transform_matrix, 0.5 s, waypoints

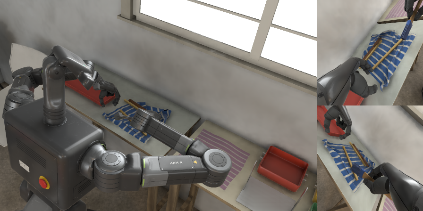R 420 -100 874, 18 3 -98, 91 38 17, 0, tips 30 49 121, 24 59 127, 6 45 123, -10 43 56, -22 42 51. L 456 163 853, -8 0 -100, -88 47 7, 40, tips 15 -19 124, 24 -74 125, 6 -74 125, -10 -41 66, -21 -40 59. Base. Camera -319 -608 1757, 65 41 -64, 58 -81 7
right matrix: -0.373 0.911 0.176 0.420 0.927 0.375 0.025 -0.100 -0.043 0.173 -0.984 0.874; gripper: 0.000; thumb: 0.030 0.049 0.121; index: 0.024 0.059 0.127; middle: 0.006 0.045 0.123; ring: -0.010 0.043 0.056; little: -0.022 0.042 0.051
left matrix: -0.469 -0.880 -0.079 0.456 -0.882 0.471 -0.001 0.163 0.038 0.069 -0.997 0.853; gripper: 0.040; thumb: 0.015 -0.019 0.124; index: 0.024 -0.074 0.125; middle: 0.006 -0.074 0.125; ring: -0.010 -0.041 0.066; little: -0.021 -0.040 0.059
base: 0.000 0.000 0.000

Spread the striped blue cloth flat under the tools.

right matrix: -0.373 0.911 0.176 0.420 0.927 0.375 0.026 -0.100 -0.042 0.173 -0.984 0.874; thumb: 0.022 0.077 0.104; index: 0.018 0.031 0.114; middle: 0.005 0.042 0.121; ring: -0.010 0.043 0.057; little: -0.021 0.041 0.051
left matrix: -0.668 -0.744 0.018 0.515 -0.745 0.667 -0.024 0.139 0.006 -0.030 -1.000 0.876; index: 0.024 -0.074 0.126; middle: 0.006 -0.075 0.125; ring: -0.010 -0.041 0.065
